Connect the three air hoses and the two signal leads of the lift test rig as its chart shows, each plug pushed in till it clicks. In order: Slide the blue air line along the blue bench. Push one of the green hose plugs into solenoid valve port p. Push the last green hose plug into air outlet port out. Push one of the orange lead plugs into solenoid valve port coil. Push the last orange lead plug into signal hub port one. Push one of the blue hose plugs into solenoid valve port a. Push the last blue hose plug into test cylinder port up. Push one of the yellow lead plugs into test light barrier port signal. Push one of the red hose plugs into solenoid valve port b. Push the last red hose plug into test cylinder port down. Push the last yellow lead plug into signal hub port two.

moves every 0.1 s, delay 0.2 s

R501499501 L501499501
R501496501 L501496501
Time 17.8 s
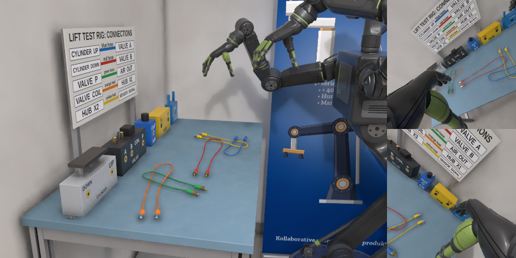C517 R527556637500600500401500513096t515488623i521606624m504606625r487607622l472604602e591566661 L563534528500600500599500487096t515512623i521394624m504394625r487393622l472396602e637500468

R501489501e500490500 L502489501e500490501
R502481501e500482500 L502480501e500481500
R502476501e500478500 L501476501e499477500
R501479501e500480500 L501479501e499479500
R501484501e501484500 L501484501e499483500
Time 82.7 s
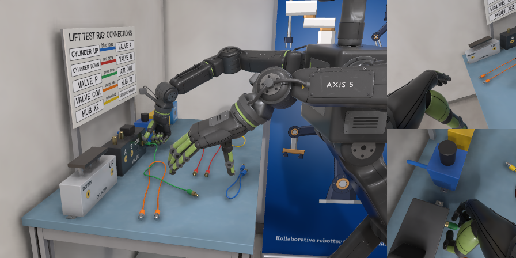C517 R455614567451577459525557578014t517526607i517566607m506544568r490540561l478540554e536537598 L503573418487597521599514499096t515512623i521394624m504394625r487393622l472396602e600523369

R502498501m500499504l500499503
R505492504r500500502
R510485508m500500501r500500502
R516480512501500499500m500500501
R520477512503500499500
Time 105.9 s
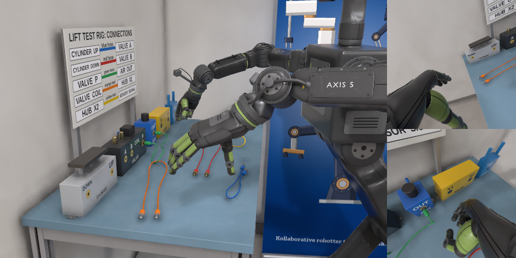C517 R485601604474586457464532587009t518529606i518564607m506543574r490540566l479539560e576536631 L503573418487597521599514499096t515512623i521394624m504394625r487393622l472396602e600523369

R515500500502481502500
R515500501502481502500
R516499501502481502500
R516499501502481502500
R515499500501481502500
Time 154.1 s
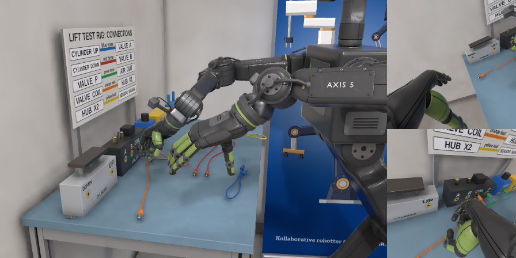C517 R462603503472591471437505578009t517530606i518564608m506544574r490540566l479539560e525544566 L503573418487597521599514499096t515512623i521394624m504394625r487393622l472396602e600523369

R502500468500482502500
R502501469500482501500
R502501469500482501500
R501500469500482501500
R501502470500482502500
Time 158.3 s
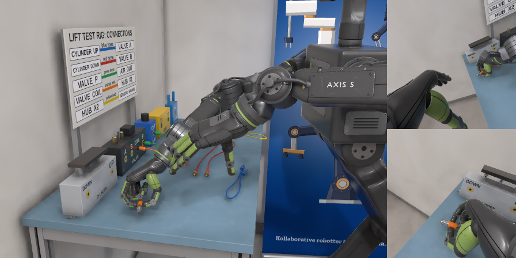C517 R464617456498591458400499503003t518534606i519559608m507544568r490540561l479540554e529559541 L503573418487597521599514499096t515512623i521394624m504394625r487393622l472396602e600523369

Rt500503499
R501497502t501506497i501494497r500501499
R502491509500503499500t501509496i501492496m500500498r500501498l500501499
R504484517500507498500m500500497l500501498
R505478530500511497500t501509496i502491496r500501497
R506476540499513497500t501510496i502490495m500501498l500501498
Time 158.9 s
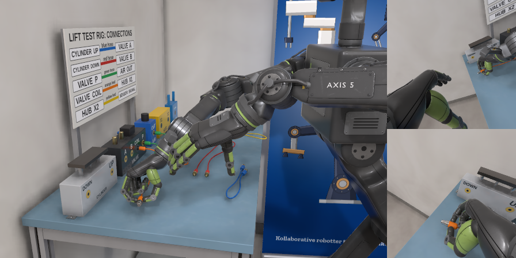C517 R464615459498591458400501506001t518535605i518558607m507544566r490541559l478541554e528558543 L503573418487597521599514499096t515512623i521394624m504394625r487393622l472396602e600523369

R507479548499515497500t501512495i502488494m500501498
R508484551500516496500t501514493i502487492r499501499
R509491553499516495500t502516491i503485491r499501499
R509496555499515495500t503517490i504483490
R509499556499515496500t503519488i504482488
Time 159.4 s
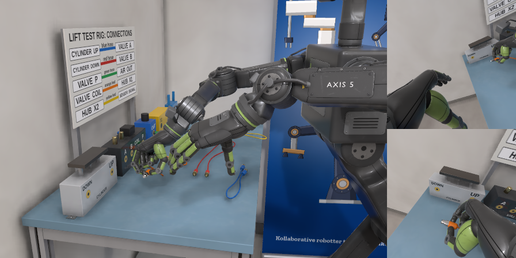C517 R467605484492590458406507535001t518535606i518558608m507545563r490543557l478542551e526552566 L503573418487597521599514499096t515512623i521394624m504394625r487393622l472396602e600523369

R509499554499515496500
R509500554499515496500
R509501554498516496500
R509501554498516496500
R509500554498515496500
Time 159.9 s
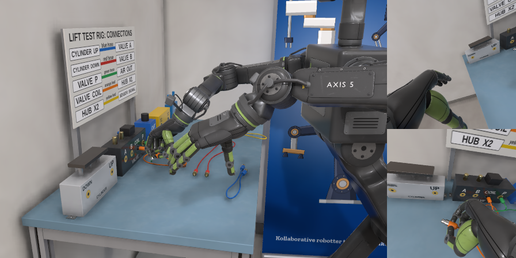C517 R471604510486590459419514556001t519536605i518558607m507545563r490543556l478542551e530551583 L503573418487597521599514499096t515512623i521394624m504394625r487393622l472396602e600523369

R509499554498515497500
R509500554498515497500t502517490i504483489l500500499
R509500554498515497500t501512493i503487492m500500499r500501499
R508499553497515497500t500508496i502491495r500501498
R508499553497515498500r500500499
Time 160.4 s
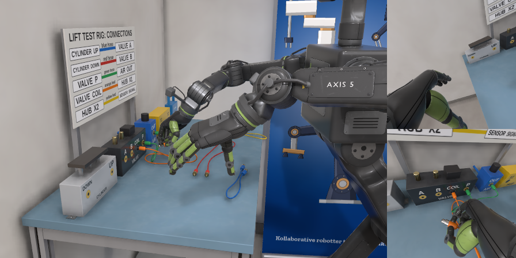C517 R476605541479589460441521578001t519536606i518558608m507545563r490543556l478542551e542551605 L503573418487597521599514499096t515512623i521394624m504394625r487393622l472396602e600523369

R509499552497515498500
R509499554497515498500
R508499554497515498500
R508499554497515498500
R509500553497515498500
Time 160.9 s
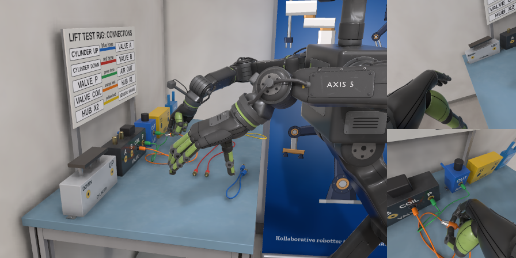C517 R480605570471588461466528590002t518535606i519558608m507545562r490543555l478542550e556549620 L503573418487597521599514499096t515512623i521394624m504394625r487393622l472396602e600523369

R509499553497515499500
R508498553497516500500
R508500554496516500500
R507503554496515499500
R504508552496515499500
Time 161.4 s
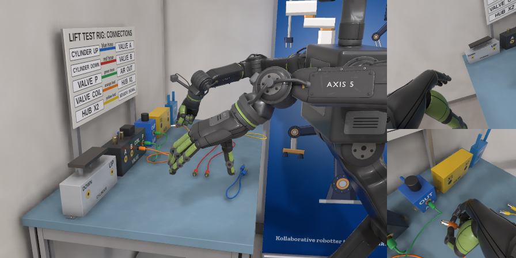C517 R483604595463586465491534594002t518535606i519558608m507545562r490543555l478542550e568547627 L503573418487597521599514499096t515512623i521394624m504394625r487393622l472396602e600523369

R499513549497515500500
R490517541497515500500
R482515530497513501500t501510496
R478510518498509501500t502512494i502489493m500500501r500500501
R480505509500506500500t502514493i502487492
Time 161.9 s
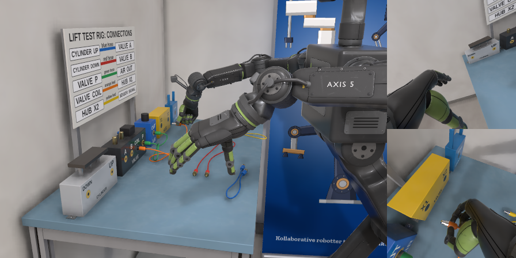C517 R480612622454584470518541589002t518535606i519558608m507545562r490543555l478542550e572548629 L503573419487597521599514499096t515512623i521394624m504394625r487393622l472396602e600523369

R488501502500504500500t502516491i502485490
Rt502515492i501486491
Rt502510495i500490494m500500499r500501499
Rt502508496i501492496
Rr500500499
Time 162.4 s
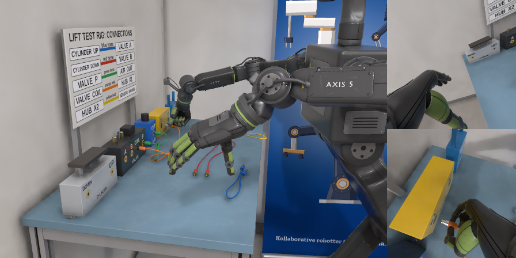C517 R474614625452583473524542588001t518535606i519558607m507545563r490543556l478542550e566550626 L503573418487597521599514499096t515512623i521394624m504394625r487393622l472396602e600523369

hold
R500500499
R499499499
R500499499
hold
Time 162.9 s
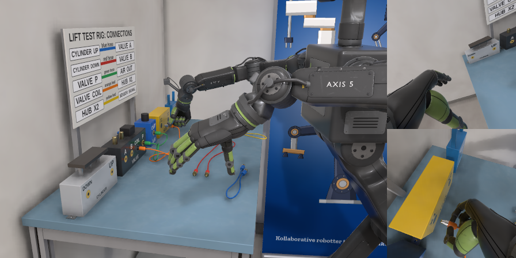C517 R474614624452583473523542588002t519535606i520558608m507545562r490543555l478542550e566550626 L503573419487597521599514499096t515512623i521394624m504394625r487393622l472396602e600523369

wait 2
R498499501500499500500
R495499502500498499500
R494498501
R495498501
R495499501
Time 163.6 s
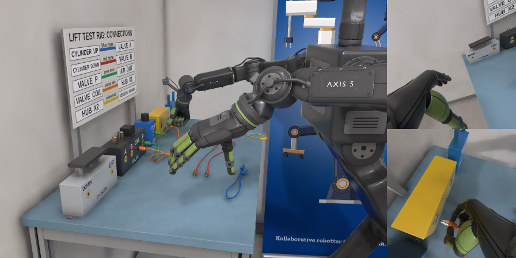C517 R472614625453584472522542588002t519535606i520558608m507545562r490543555l478542550e564551624 L503573419487597521599514499096t515512623i521394624m504394625r487393622l472396602e600523369

R495499501
R496499501
R497498501
Rt501510496i500490495m500500501
R498498500t502512494i501489493
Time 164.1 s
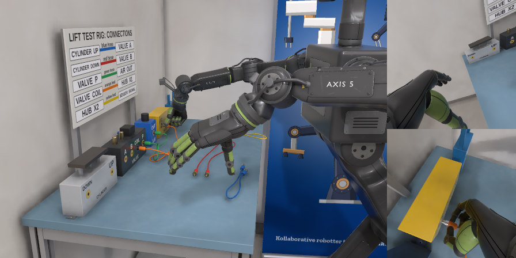C517 R470614625453584472522542588002t519535606i520558608m507545562r490543555l478542550e562551623 L503573419487597521599514499096t515512623i521394624m504394625r487393622l472396602e600523369

Rt502514493i502487492
Rt502516492i503485491
Rt503518490i504483489
R498499500t503519489i504482488
R496499501
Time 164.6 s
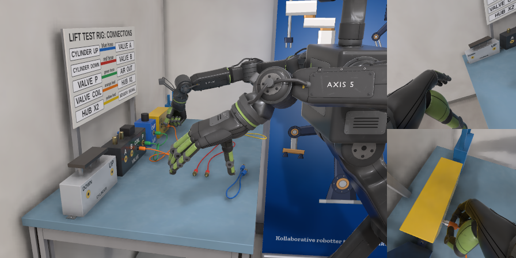C517 R469614625453584472523542588001t519535606i519558607m507545563r490543555l478542550e562551623 L503573418487597521599514499096t515512623i521394624m504394625r487393622l472396602e600523369

R494499502
R493498502
R492498502
R491499502
hold
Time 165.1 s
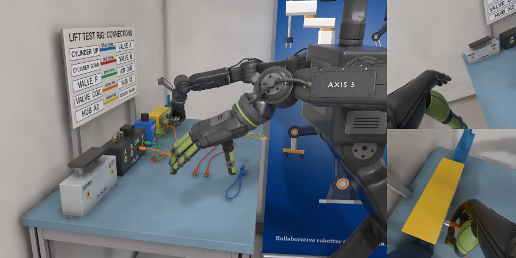C517 R468614626453584472523542588001t517535605i518558607m507545563r490543555l478542550e560551622 L504573418487597521599514499096t515512623i521394624m504394625r487393622l472396602e600523369

hold
R497498501
R499498500
R501498500
R503498499
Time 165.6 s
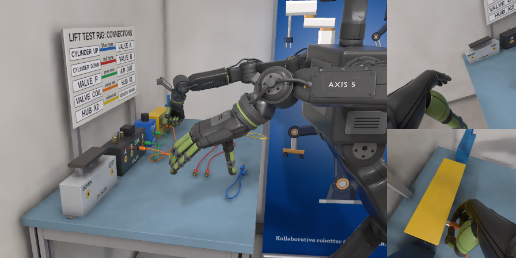C517 R467614626453584472523542588001t517535605i518558607m507545563r490543555l478542550e559552621 L504573418487597521599514499096t515512623i521394624m504394625r487393622l472396602e600523369

hold
hold
Rt503515492i503486492m500500499
Rt502511495i502490495m500501498
Rt502507497i501494497m500500499
